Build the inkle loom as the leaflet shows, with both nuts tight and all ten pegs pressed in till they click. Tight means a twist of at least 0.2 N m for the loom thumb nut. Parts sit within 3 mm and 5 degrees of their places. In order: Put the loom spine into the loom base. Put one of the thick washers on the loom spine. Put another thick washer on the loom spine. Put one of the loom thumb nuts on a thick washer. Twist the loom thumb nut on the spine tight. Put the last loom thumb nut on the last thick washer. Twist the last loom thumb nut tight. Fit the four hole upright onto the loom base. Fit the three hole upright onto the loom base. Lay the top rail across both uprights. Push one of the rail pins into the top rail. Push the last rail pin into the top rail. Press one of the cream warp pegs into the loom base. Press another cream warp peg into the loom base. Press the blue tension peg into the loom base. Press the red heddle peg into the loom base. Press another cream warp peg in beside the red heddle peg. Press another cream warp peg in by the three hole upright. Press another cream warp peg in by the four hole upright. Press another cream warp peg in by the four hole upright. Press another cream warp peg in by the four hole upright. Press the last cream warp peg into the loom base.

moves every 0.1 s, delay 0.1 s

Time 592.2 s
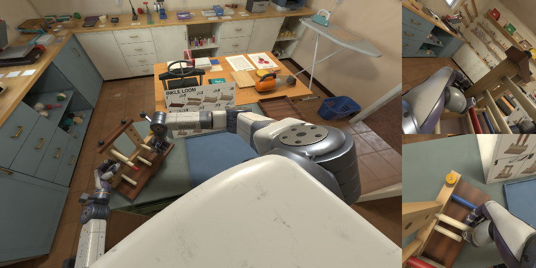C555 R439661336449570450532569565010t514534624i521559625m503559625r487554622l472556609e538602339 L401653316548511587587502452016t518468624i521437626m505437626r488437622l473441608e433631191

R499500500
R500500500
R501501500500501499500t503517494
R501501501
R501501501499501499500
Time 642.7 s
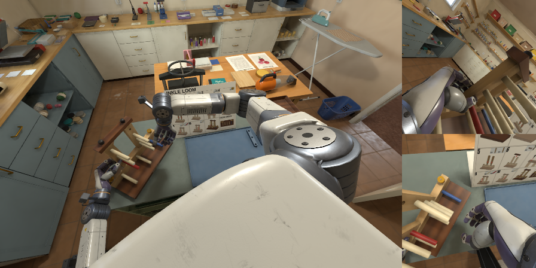C555 R454637334459576449531564571024t514527624i524565625m504567625r487567622l472569609e547589347 L401653316547511588588502453016t518467624i522436627m504436626r487436622l473441608e434631191

R559507522510483481500
R558507523510482481500
R558507523510482481500e525480503
R557507522510483481500
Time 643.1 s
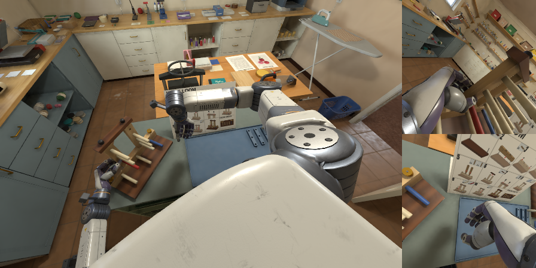C555 R479640343492589455526545585024t514527624i521567626m504567625r487567622l472569609e558582349 L401653316547511588588502453016t518467624i522436627m504436626r487437622l473441608e434631191

R558506521511483481500
R560506520511483481500
R560507520510483481500
R560509521510483481500
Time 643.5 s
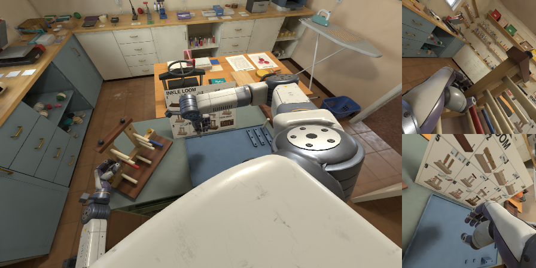C555 R504642352524593471514526595024t514527624i521567626m504567625r487567622l472569609e569575349 L401653316547511588588502453016t518467624i522436627m504436626r487437622l473441608e434631191

R560510521510483481500
R561510521510482481500e530486489
R560509521510483482500
R562508522511483482500
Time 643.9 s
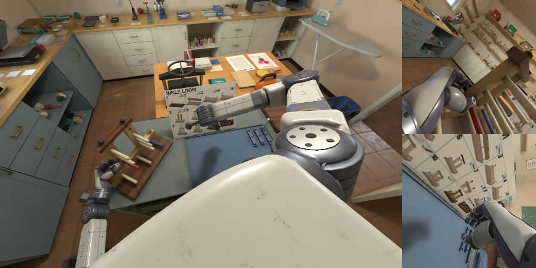C555 R530646361552585493495512599024t514527624i521567626m504567625r487567622l472569609e582571345 L401653316547511588588502453016t518467624i522436627m504436626r487437622l473441608e434631191

R562508521511483482500
R561509520510483481500
R560510521510483481500
R560510521511483482500
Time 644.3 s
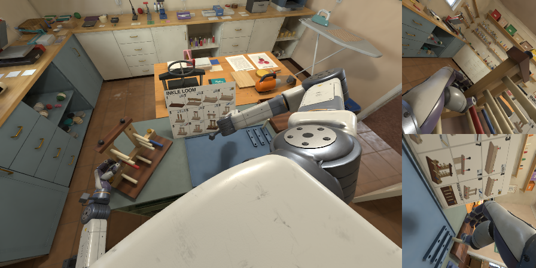C555 R556648371571568519473501596024t514527624i521567626m504567625r487567622l472569609e594566338 L401653316547511588588502453016t518467624i522436627m504436626r487437622l473441608e434631191

R561509520511483482500
R562510519510482482500
R562511519510482482500
R563511519510483482500
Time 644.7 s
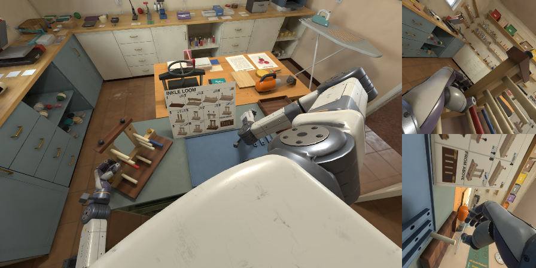C555 R580651380577545546450498587024t514527624i521567626m504567625r487567622l472569609e603562332 L401653316547511588588502453016t518467624i522436627m504436626r487437622l473441608e434631191

R557510517510485484500
R544507514507488487500
R527504510504492492500
R512502506502496496500
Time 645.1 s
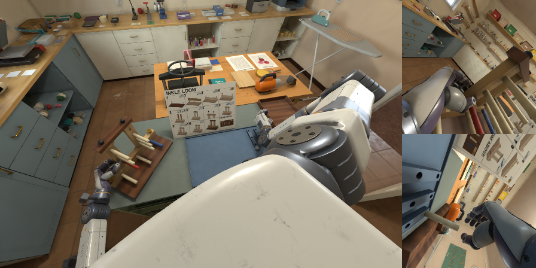C555 R600654386574524563435499576024t514527624i521567626m504567625r487567622l472569609e605562329 L401653316547511588588502453016t518467624i522436627m504436626r487437622l473441608e434631191

hold
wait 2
R499500501
R499502501
R500505500e495502505
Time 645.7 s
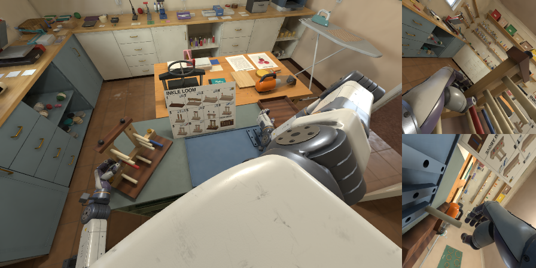C555 R603654388572520566433500574024t514527624i521567626m504567625r487567622l472569609e605563329 L401653316547511588588502453016t518467624i522436627m504436626r487437622l473441608e434631191

R500510500e493506506
R499514500
R500517499
R499517500
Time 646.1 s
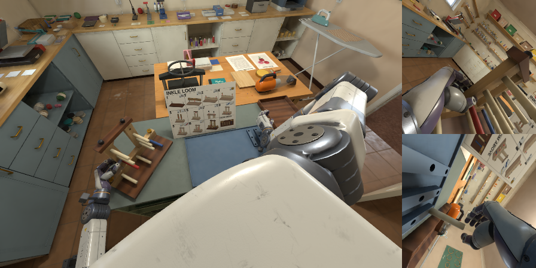C555 R603656387572520566432500574024t514527624i521567626m504567625r487567622l472569609e603565331 L401653316547511588588502453016t518467624i522436627m504436626r487437622l473441608e434631191

R499513501
R499510500
R499506500
R500503501
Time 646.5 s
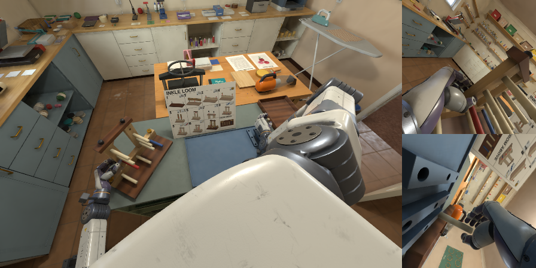C555 R603662387572520566433500574024t514527624i521567626m504567625r487567622l472569609e600570332 L401653316547511588588502453016t518467624i522436627m504436626r487437622l473441608e434631191

hold
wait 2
Rt501510500i500494500m500490500r500495500l500494500
hold
Rt500504500i500494500m500495500r500495500l500494500
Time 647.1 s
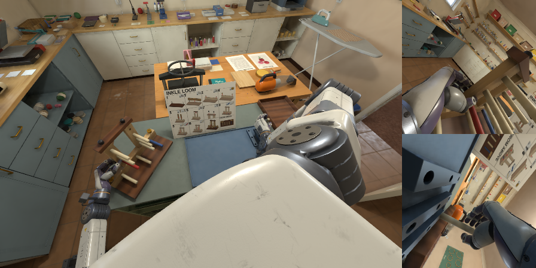C555 R603663387572520566433500574022t515528624i521566626m504565625r487567622l472568610e599571332 L401653316547511588588502453016t518467624i522436627m504436626r487437622l473441608e434631191

Ri500498500r500493500l500492500
Rt501511496i499494498m501497498r500493500
Rt502522492i499490496m501494497
Rt503526490i499488495m501493497
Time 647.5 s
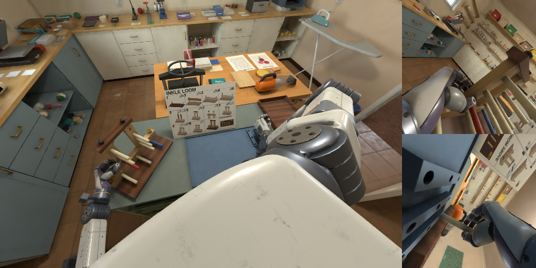C555 R603663387572520566433500574014t515532625i521561626m504560625r487560622l472560610e599571332 L401653316547511588588502453016t518467624i522436627m504436626r487437622l473441608e434631191

Ri499487495m500492497
Rm500491496r500499500
hold
Rt503522491
Rt502520492i500488496
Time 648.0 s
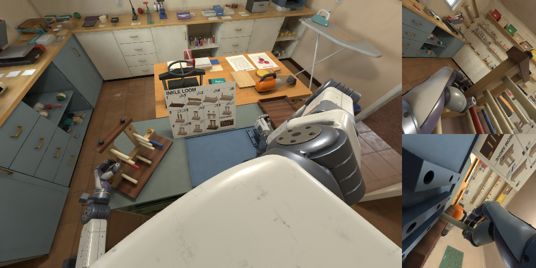C555 R603663387572520566433500574010t515536624i520560625m504561625r487556622l472557610e599571332 L401653316547511588588502453016t518467624i522436627m504436626r487437622l473441608e434631191

Rm501492497
Rt502519493i500489496
R500497501t502518493
R500494501 L503509499
R500489500t502517494
R498486500
R493480499499501502500
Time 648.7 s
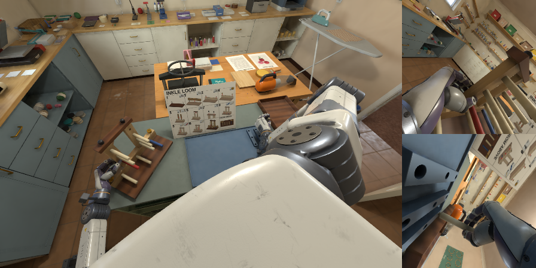C555 R603661387572520566433500574010t515535624i521561625m505561626r487555622l472557610e601569332 L401653316547510588588502453016t518467624i522436627m504436626r487437622l473441608e434631191

R484477497498504504500
R466477491495509509500
R448482487492513514500t501517494i499490497m500493497
R438486484490516517500 L503510500
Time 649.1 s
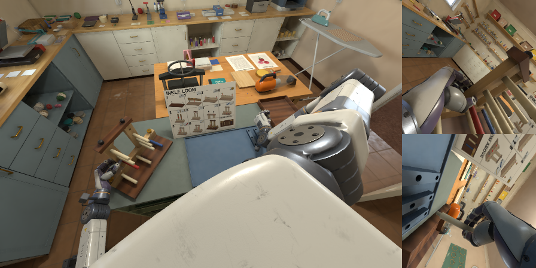C555 R597653385575527561437499578010t515535624i521560625m505560625r487555622l472557610e605561329 L400653316547511588588502453016t518467624i522436627m504436626r487437622l473441608e434631191

R436489483489517518500
R435490481489518518500
R436489481489518518500e481508517
R436489481489518518500e476509520
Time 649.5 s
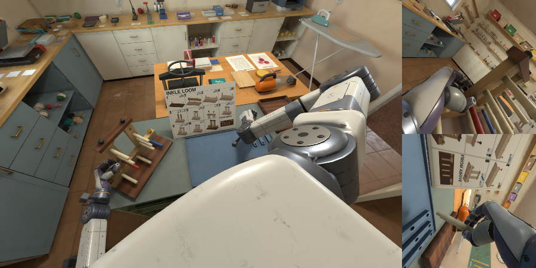C555 R572648376576553537457498590010t515535624i520560625m504560625r487555622l472557610e602561332 L401653316547511588588502453016t519467624i522436627m504436626r487437622l473441608e434631192

R437490482489517518500t501515495
R436491482489517518500i500491497
R437490483489518518500
R438489484489518518500
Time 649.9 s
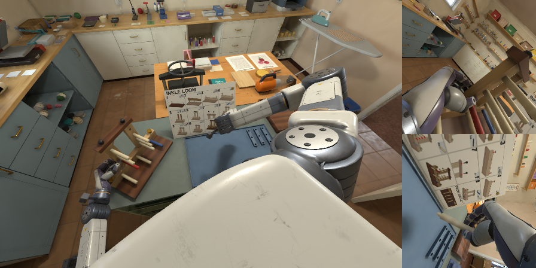C555 R546645367565575510480504598010t515535624i520560625m504560625r487555622l472557610e592566340 L401653316547511588588502453016t519467624i522436627m504436626r487437622l473441608e434631192

R439489483488518518500e468508517
R439489483488518518500
R440490483489518518500
R439491482489518518500
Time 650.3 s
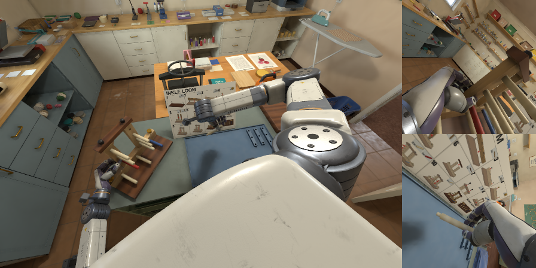C555 R524641359547587486499516599010t515535624i521560625m504560625r487555622l472557610e579570346 L401653316547511588588502453016t519467624i522436627m504436626r487437622l473441608e434631192

R439491482489517518500
R438491482489517519500e470510507
R439491481489518519500e471510505
R439492482489518519500e471510504
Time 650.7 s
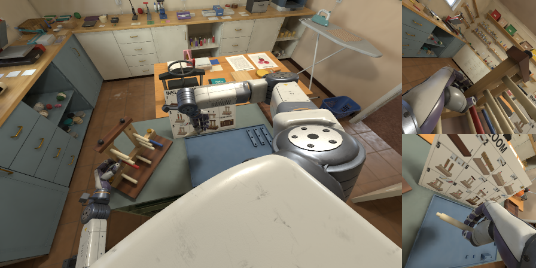C555 R495637350514592463519535592010t515535624i521560625m504560625r487555622l472557610e567575350 L401653316547511588588502453016t519467624i522436627m504436626r487437622l473441608e434631192

R439493482489518519500e472514501
R439492483489517518500
R440492482489517518500
R442493482490517518500
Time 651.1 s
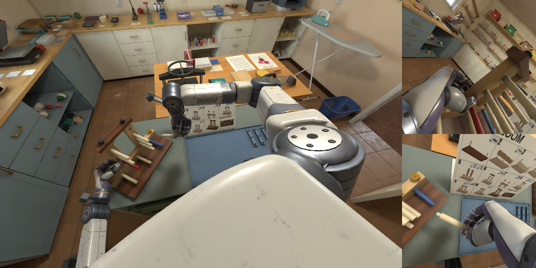C555 R469633341480584450529554579010t515535624i521560625m504560625r487555622l472557610e555580350 L401653316547511588588502453016t519467624i522436627m504436626r487437622l473441608e434631192

R445494484491516517500
R455496493493511512500
R465498502496506507500
R476500507
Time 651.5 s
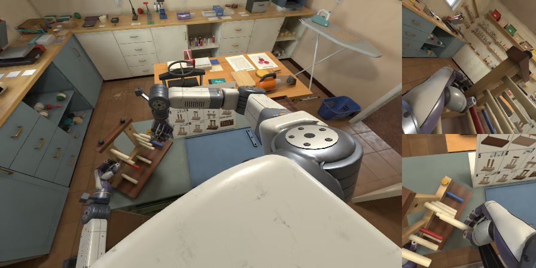C555 R447630334453570447530570565010t515535624i521560625m504560625r487555622l472557610e544587348 L401653316547511588588502453016t519467624i522436627m504436626r487437622l473441608e434631192

R485500507
R493500505
hold
hold
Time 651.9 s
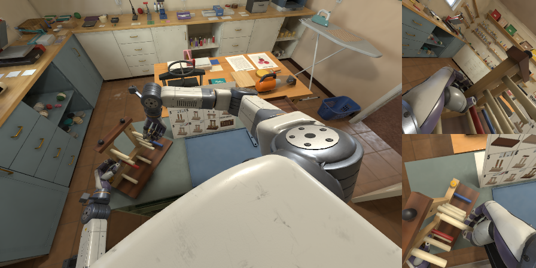C555 R440629336450568447530572563010t515535624i521560625m504560625r487555622l472557610e539587348 L401653316547511588588502453016t519467624i522436627m504436626r487437622l473441608e434631192

R499501502501500501500
R499500503501500503500t500514495i500492497
R499500504502501504500e506498502
R498500504502501504500
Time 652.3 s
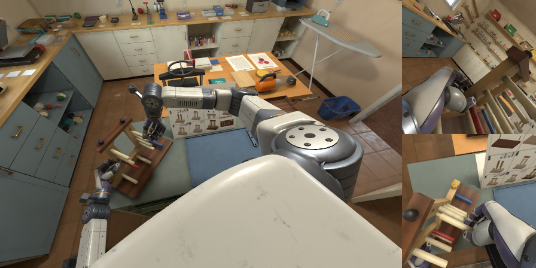C555 R439629337448567448528571564010t515535624i521560625m504560625r487555622l472557610e539588348 L401653316547511588588502453016t519467624i522436627m504436626r487437622l473441608e434631192

R497499504501501503500
R497499503501500503500t500516494i500491497m500492496
R498500503
R498501502
